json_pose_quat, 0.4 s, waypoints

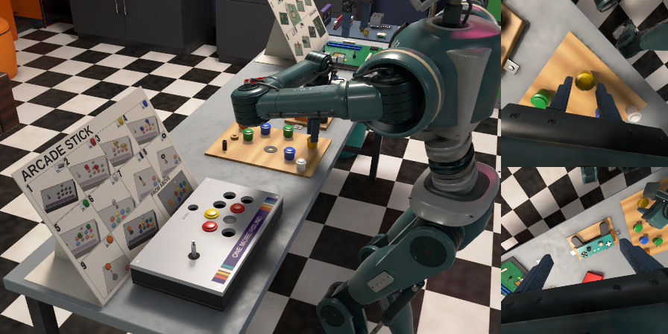R 353 -222 1147, 0 0 -100, 0 100 0, 110. L 344 4 900, 0 0 -100, -67 75 0, 39. Base. Camera -300 1214 1629, 49 -69 -53, -81 -58 1
{"right": {"position": [0.353, -0.222, 1.147], "rotation": [0.000, 0.001, 1.000, 0.000], "gripper": 0.110}, "left": {"position": [0.344, 0.004, 0.900], "rotation": [0.001, 0.357, -0.934, -0.001], "gripper": 0.039}, "base": [0.000, 0.000, 0.000]}

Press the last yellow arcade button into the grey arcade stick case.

{"left": {"position": [0.343, 0.004, 0.897], "rotation": [0.001, 0.356, -0.934, -0.001]}}
